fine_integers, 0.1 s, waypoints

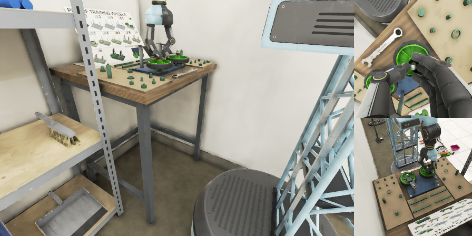R 604 -93 900, 0 0 -100, 71 70 0, 14, tips 0 -18 176, 30 5 177, 0 19 179, -30 8 177. Base. Camera 149 585 1012, 40 -78 -49, -88 -48 3
60381,-9295,89954,12098,28957,-16,1395,0,-1821,17572,3034,478,17729,0,1904,17875,-3034,791,17703,0,0,0

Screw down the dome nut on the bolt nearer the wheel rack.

60389,-9295,90141,11916,29016,1,1664,0,-1978,17580,3034,683,17730,0,2075,17887,-3034,996,17703,-8,-5,-10
